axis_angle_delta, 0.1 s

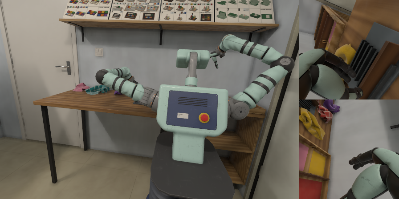R 456 -152 1134, 46 -16 -87, 57 81 15, 81, tips 13 -10 103, 18 89 104, 3 90 105. L 535 380 873, 38 1 -93, -2 100 0, 20, tips 12 -23 104, 18 -56 105, 3 -56 105. Base. Camera -656 111 1158, 95 13 -27, 15 -99 6

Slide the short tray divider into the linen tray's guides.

right position: 0.0 0.0 0.0; thumb: 0.0 0.0 0.0; index: 0.0 0.0 0.0; middle: 0.0 0.0 0.0
left position: -0.1 0.1 -0.6; gripper: 2.0; thumb: 0.0 -0.1 0.0; index: 0.0 0.0 -0.1; middle: 0.0 0.0 0.0
base: 0.0 0.0 0.0
